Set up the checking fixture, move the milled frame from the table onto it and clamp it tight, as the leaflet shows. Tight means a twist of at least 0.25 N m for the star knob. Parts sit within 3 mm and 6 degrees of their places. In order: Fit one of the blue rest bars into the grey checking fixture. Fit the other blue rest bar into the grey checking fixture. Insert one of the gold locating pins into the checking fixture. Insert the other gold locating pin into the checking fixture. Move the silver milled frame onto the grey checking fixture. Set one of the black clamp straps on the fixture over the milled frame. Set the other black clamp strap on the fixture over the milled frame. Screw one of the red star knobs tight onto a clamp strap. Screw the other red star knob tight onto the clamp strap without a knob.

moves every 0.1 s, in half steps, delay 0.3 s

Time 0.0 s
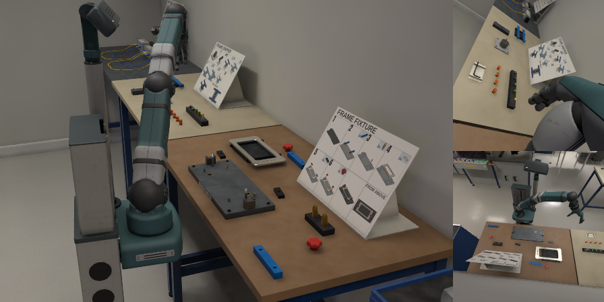C522 R455616751500600500512500599096t515488623i521606624m504606625e447611647

hold
R500494500e500494500
R500482500e500482500
R501466498e500468500
R501452498e501466507
R500448500e502468514
R499452502e501468512
R500458500e499460502
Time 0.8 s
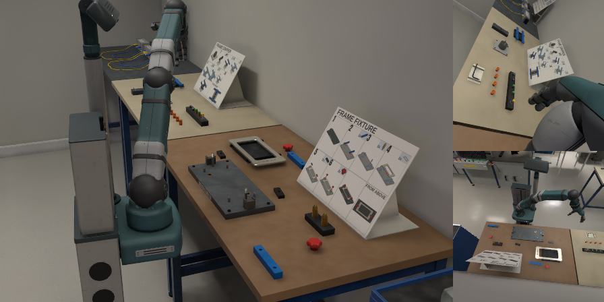C522 R455609751500600500512500599096t515488623i521606624m504606625e447606648

R501460498e499456497
R501464498e500452491
R500478500e499452484
hold
hold
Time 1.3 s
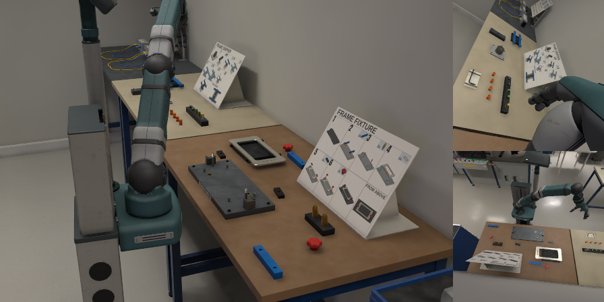C522 R455597751500600500512500599096t515488623i521606624m504606625e447595649

hold
hold
hold
Rm500499500
Ri498500500m500485500
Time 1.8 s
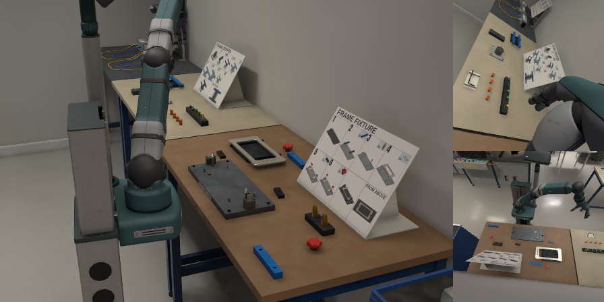C522 R455597751500600500512500599096t515488623i521606624m504606625e447592647

Ri496500500m500453485
Ri495500500m501445465
Rm502458453
Ri498500500m502482464
hold
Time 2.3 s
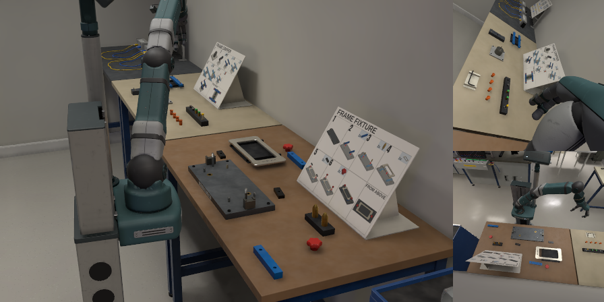C522 R455597751500600500512500599080t515488623i518606624m504561611e447592647

hold
hold
R512504495t500511501i499489501
R523508489501502498500
R542516479502504496500t500514501i500486501
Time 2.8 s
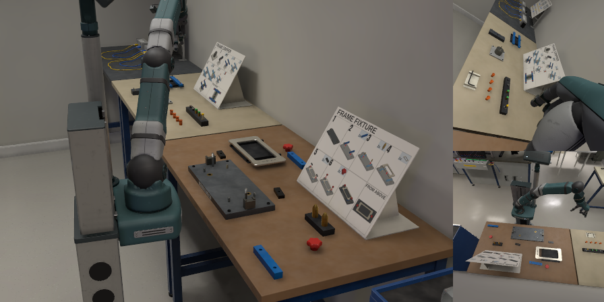C522 R455597751500600500512500599071t515488623i516605624m506543575e447592647

R560524470502506496500t500512500i500487500
R578532461501508494500t500513500i500487500
R587536456501508494500t500513500i500488500
R590536454501510494500t500512500i500488500
R592536450502510492500t500510500i500495500
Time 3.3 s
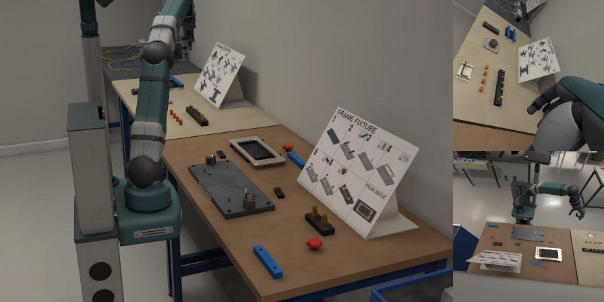C522 R470603744504600501517499599038t515509624i515582625m506543575e449584635

R592538446500510491500t500503500i500495500
R588536441499510493500t500502500
R584536439499510493500t500499500i500499500
R584538435500510491500t501507499i501492499m500500498
R584538435499510493500t500502500i500499500m500501500
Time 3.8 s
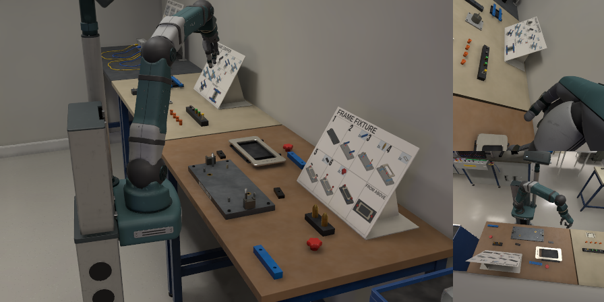C522 R494614730511599501526497596024t515519625i515573625m506543575e451579622

R584538435497512492500t500506499i500494499m500500499
R582538434497512492500t499499500i499503500m500500501
R580536430497512492500
R574536425497512492500
R569538421497512492500
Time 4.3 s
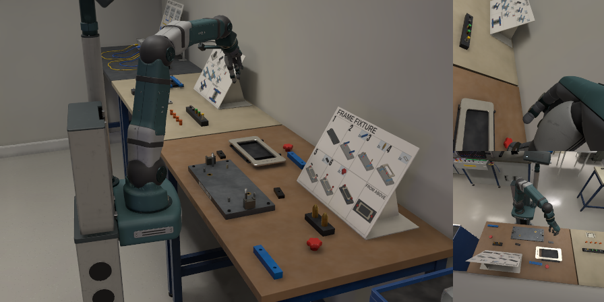C522 R515624713518598498536495593018t515523624i515570625m506543574e451576612

R566538417497512492500
R561538414497512492500
R559538413496512491500
R560538412495512493500
R560538412495514493500
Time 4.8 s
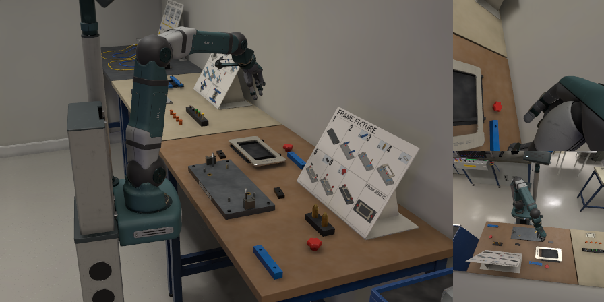C522 R531634694523597494545494589020t515522624i515572625m506543574e449575605

R560538412495514493500
R560538412495514493500
R560538412495514493500
R557538412495514493500
R555538409493512492500
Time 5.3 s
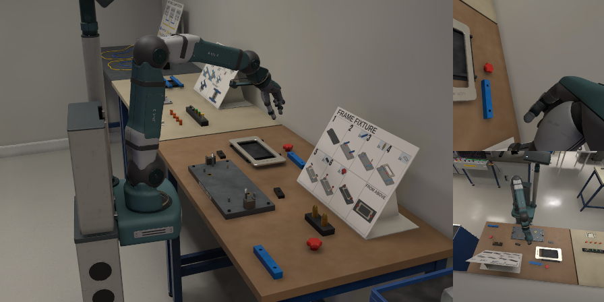C522 R546644671528595487555495583021t515522624i515572625m506543574e448575602

R549540406493512492500
R545540406495514493500
R538540403494514495500
R532540400492514494500
R531540399492514494500
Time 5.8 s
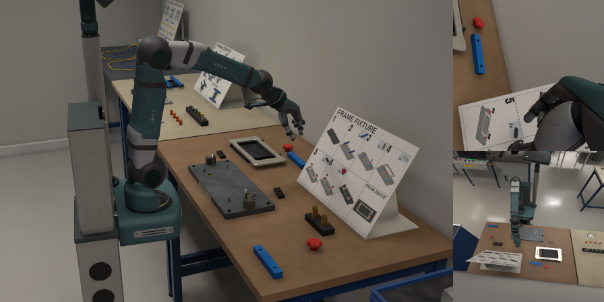C522 R560655647532592479565495576021t515522624i515572625m506543574e451575601

R531540399491514496500
R529542398491514496500
R527542397491514496500
R521542396491514496500
R516542396491512496500
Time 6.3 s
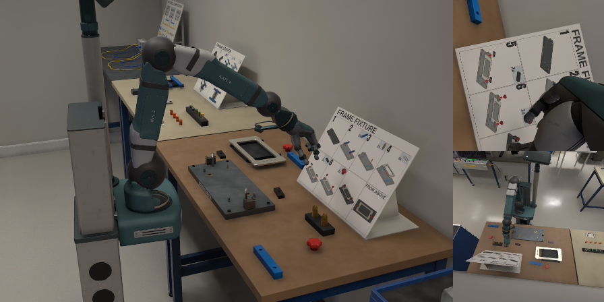C522 R568666621533589469574496567021t515522624i515572625m506543574e456576599

R512542396489512495500
R508542399490512497500
R506538407492512498500
R506532420493510496500
R505522442495508497500
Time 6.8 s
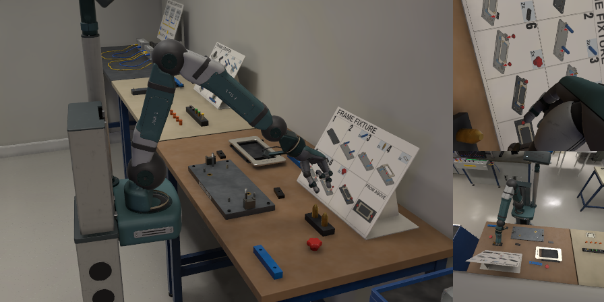C522 R571678592531584456582499557021t515522624i515572625m506543574e463577596

R504514462496504500500
R501506480
R500502491
hold
hold
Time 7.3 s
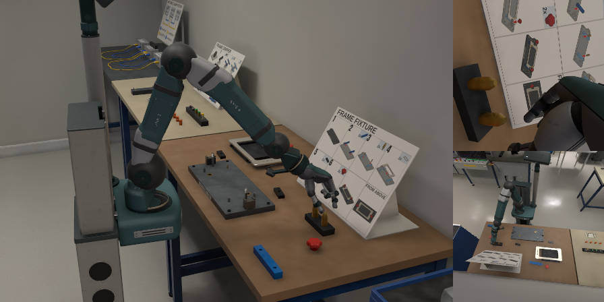C522 R572683581530582452585500553021t515522624i515572625m506543574e468579594

B499500499
B492500494
B478500485
R496498498501500498500 B463501474
R495496497 B452502465
B446502461
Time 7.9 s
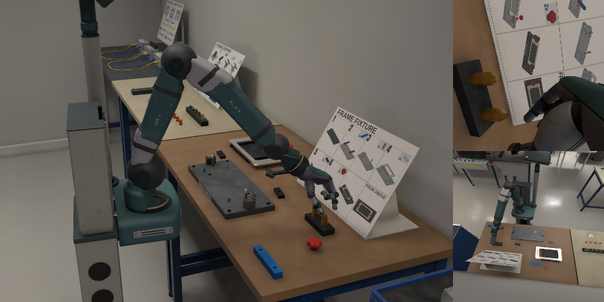C522 R568683577528582451586501551021t515522624i515572625m506543574e464579592

R500500500500500500500 B443502461
B447502464
B455501469
R504502502 B468501478
B483500488
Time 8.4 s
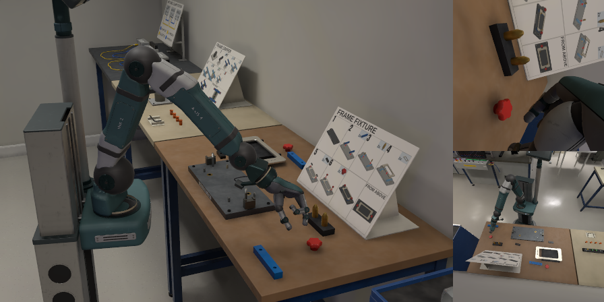C522 R536683551522582447592500538021t515522624i515572625m506543574e436579581

R504502502
hold
hold
hold
R497508501
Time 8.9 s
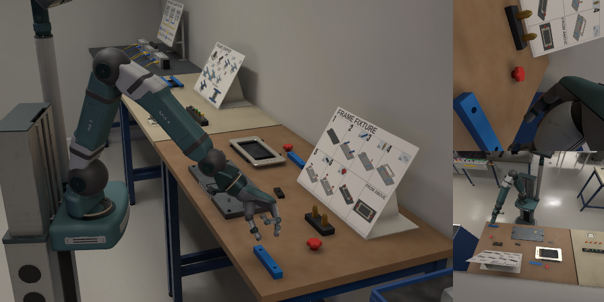C522 R526683545520582447594500535021t515522624i515572625m506543574e427579579

R497518501
R494530499
R489542499
R491550500
R496550500
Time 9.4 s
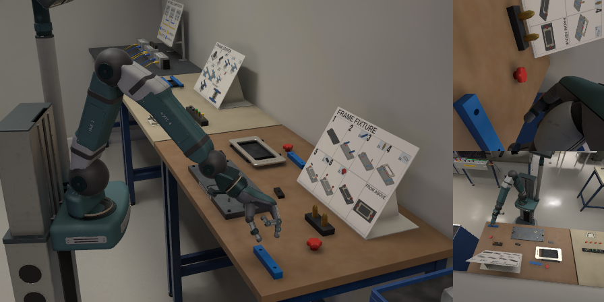C522 R526685545520582447594500535021t515522624i515572625m506543574e428579578

R498544499
R500534500
R500520500
R499510502
R499504502
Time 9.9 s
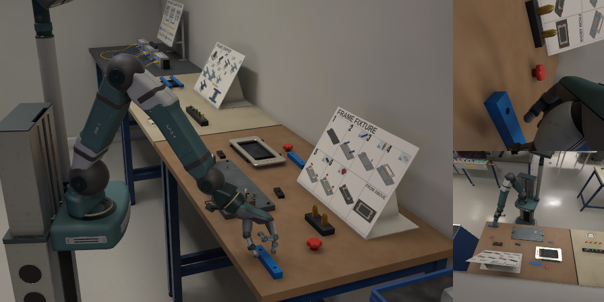C522 R524698545519582447594500534021t515522624i515572625m506543574e436583576

R500502500
hold
hold
Rt500505500i500496500
hold
